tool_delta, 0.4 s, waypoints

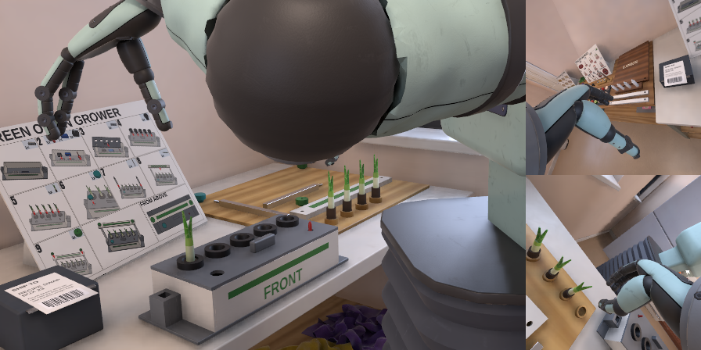R 104 270 1176, -5 100 -7, 83 1 -56, 25, tips 13 20 104, 20 58 105, 5 59 105. L -146 86 561, 0 100 0, 100 0 3, 81, tips 13 10 103, 18 -89 104, 3 -90 105. Base. Camera 421, -1 25 97, 100 5 0

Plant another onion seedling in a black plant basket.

R530501518499510480499t500500500i499500500m500501500 L500500500500500500500
